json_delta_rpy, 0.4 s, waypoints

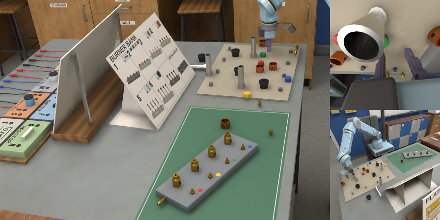R 452 -468 45, 0 0 -100, 26 -97 0, 40. Base. Camera 261 1320 860, 31 -80 -52, -95 -30 -11

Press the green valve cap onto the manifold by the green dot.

{"arm": {"position": {"x": 2.2, "y": 1.7, "z": 0.2}, "rotation": {"roll": 0.4, "pitch": -1.9, "yaw": -0.1}}}
